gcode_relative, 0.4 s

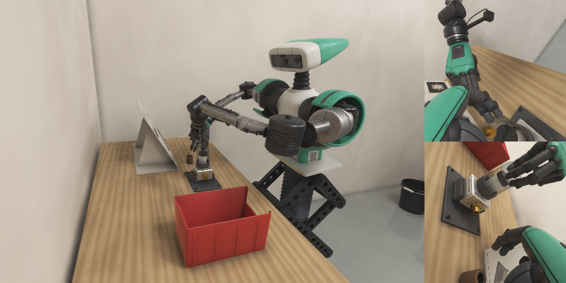R 405 -257 86, 40 -5 -92, 50 85 17, 77, tips 15 1 124, 24 93 125, 6 93 125, -10 40 66, -21 39 59. L 425 -69 152, 0 0 -100, 37 93 0, 47, tips 16 -13 125, 24 -74 125, 7 -75 125, -10 -43 56, -22 -42 51. Base. Camera 719 833 511, -32 -89 -33, -94 33 4

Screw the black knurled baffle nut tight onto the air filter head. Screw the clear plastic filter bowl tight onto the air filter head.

T1 G91 G1 X0.0 Y0.0 Z0.0 A0.0 B0.0 C0.0 S77.3
T2 G91 G1 X2.2 Y-8.5 Z-0.2 A0.2 B0.0 C1.6 S40.5
T2 M100 (thumb) -0.4 21.4 4.0
T2 M100 (index) 1.6 -9.5 2.0
T2 M100 (middle) 0.9 -11.4 3.4
